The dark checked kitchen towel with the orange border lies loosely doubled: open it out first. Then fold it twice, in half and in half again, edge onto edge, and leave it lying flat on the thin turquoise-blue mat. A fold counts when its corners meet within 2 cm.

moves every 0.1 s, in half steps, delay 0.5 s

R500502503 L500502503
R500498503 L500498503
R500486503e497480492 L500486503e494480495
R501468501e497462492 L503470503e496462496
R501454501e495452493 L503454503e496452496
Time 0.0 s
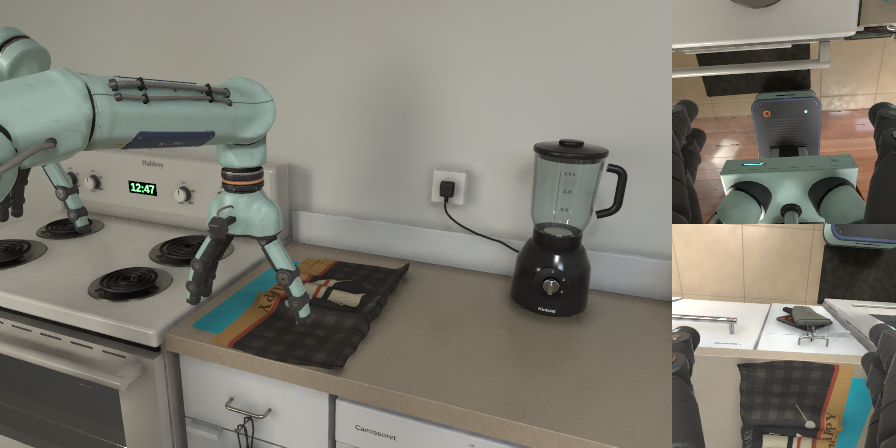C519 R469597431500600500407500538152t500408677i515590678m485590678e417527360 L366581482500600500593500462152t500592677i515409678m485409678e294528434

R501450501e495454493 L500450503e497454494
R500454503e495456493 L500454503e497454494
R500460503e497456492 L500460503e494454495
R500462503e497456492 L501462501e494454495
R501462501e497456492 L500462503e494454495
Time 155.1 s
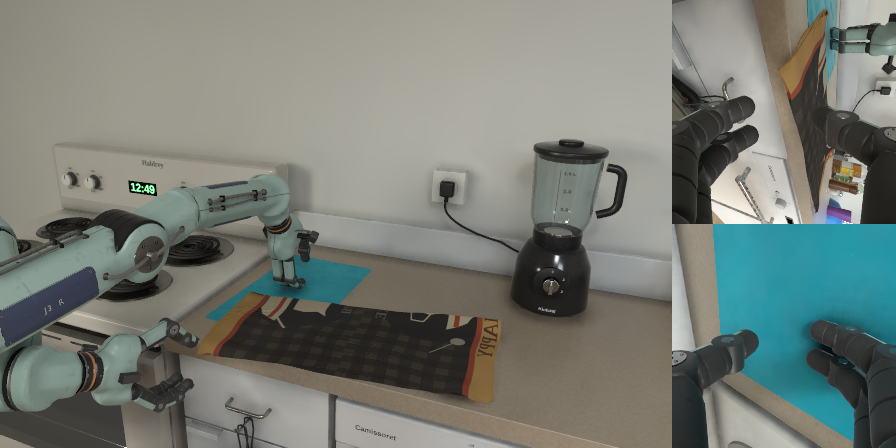C519 R480636552521582553469557424046t500464677i515533678m485533678e422579439 L434640454555539574523408531052t500538676i515464678m485463678e343566457

R500510497496500502500m500501500
R494510489494500503500
R488510481492500503500i500503501m500503501
R483510477489500503500i500504501m500504501
R483510474487500505500
R485510475489500506500i500505501m500505501
R488510478490500505500
R491508489i500506501m500506501
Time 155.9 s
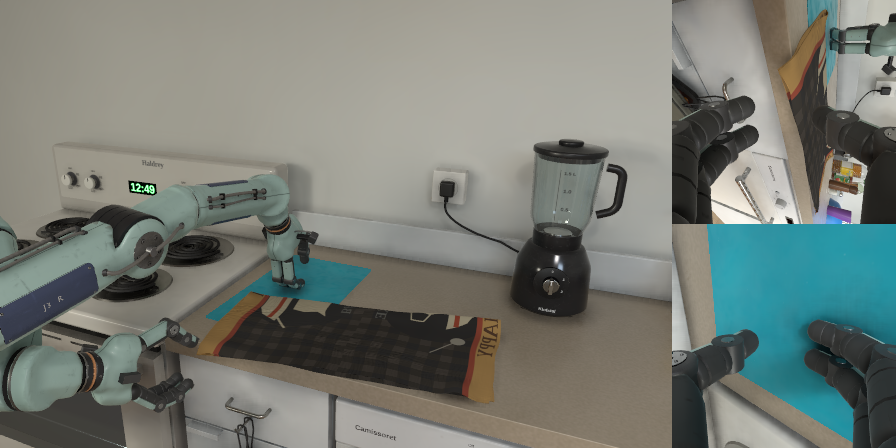C519 R479637550520583551469555423044t500464677i515531677m485531677e422573438 L434640454555539574523408531052t500538676i515464678m485463678e343566457

R496506499
R500492503
R499476501i500505501m500505501
R490456496496500502500i500502500m500501500
R478450485489500503500i500498500m500498500
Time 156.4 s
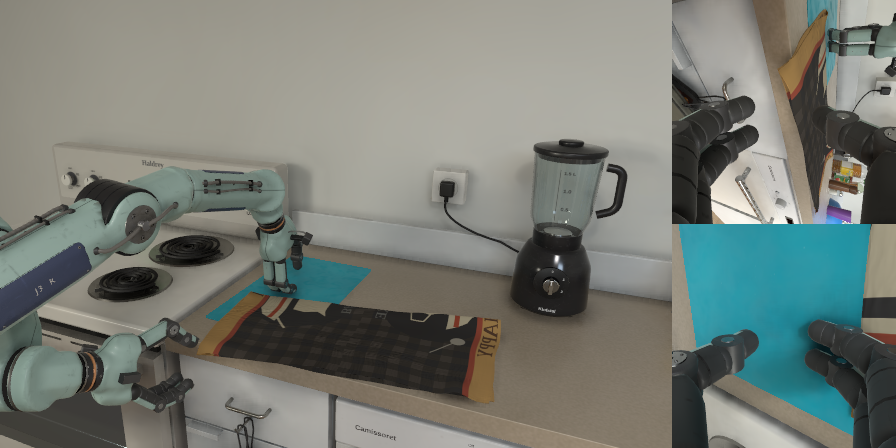C519 R475637544518588545467548419045t500464677i515532678m485532678e421566436 L434640454555539574523408531052t500538676i515464678m485463678e343566457

R459466462479500508500i500497500m500497500
R443488443471500511500e482448487
R443500438469500513500
R451502447474500511500
R472504469482500508500
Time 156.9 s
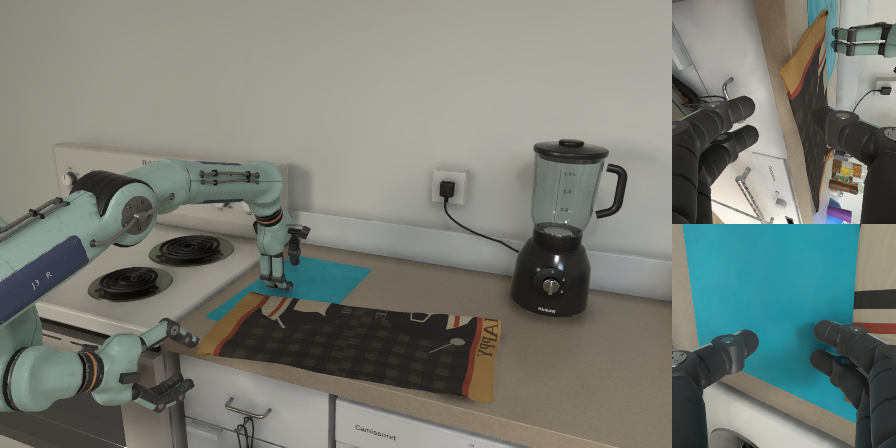C519 R473630542517589542466545417050t500464677i515537679m485537679e419561436 L434640454555539574523408531052t500538676i515464678m485463678e343566457

hold
hold
hold
R500502503
R509502514504500498500
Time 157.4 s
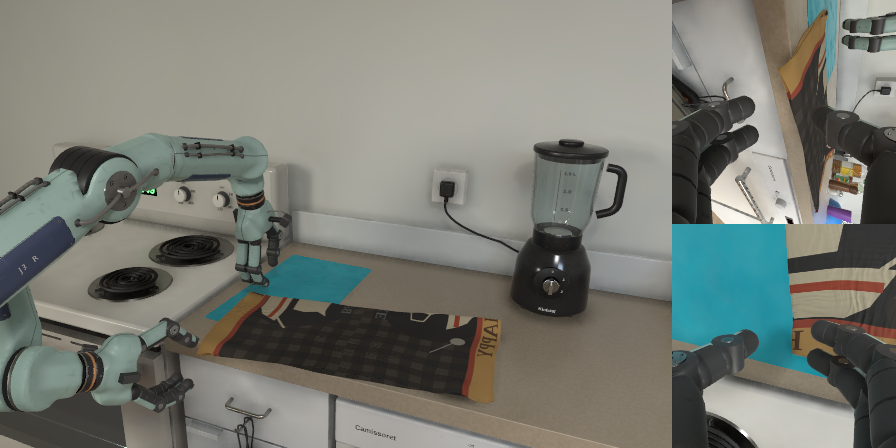C519 R460627527509597522463524410047t500464677i515534679m485534679e415552434 L434640454555539574523408531052t500538676i515464678m485463678e343566457

R527504535513500495500
R547508556521500492500
R559508572528500487500
R563508576531500487500
R565508578532500489500
